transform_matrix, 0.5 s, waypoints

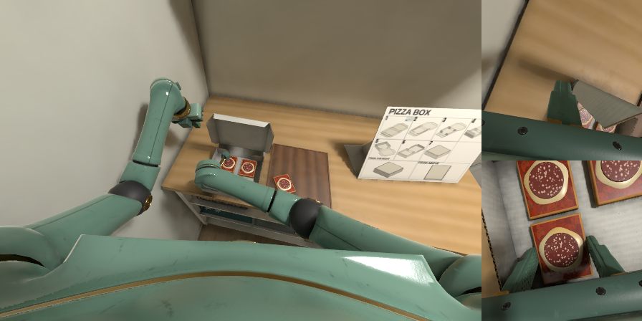R 394 97 901, 37 -7 -93, -19 -98 0, 68. L 562 204 1052, 39 -13 -91, 1 -99 15, 0. Base. Camera 97 4 1513, 55 3 -83, 5 -100 0
right matrix: 0.910 -0.189 0.370 0.394 -0.176 -0.982 -0.067 0.097 0.376 -0.004 -0.927 0.901; gripper: 0.068
left matrix: 0.922 0.010 0.388 0.562 0.067 -0.989 -0.133 0.204 0.383 0.149 -0.912 1.052; gripper: 0.000
base: 0.000 0.000 0.000

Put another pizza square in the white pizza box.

right matrix: 0.910 -0.189 0.370 0.394 -0.176 -0.982 -0.067 0.097 0.376 -0.004 -0.927 0.899; gripper: 0.066
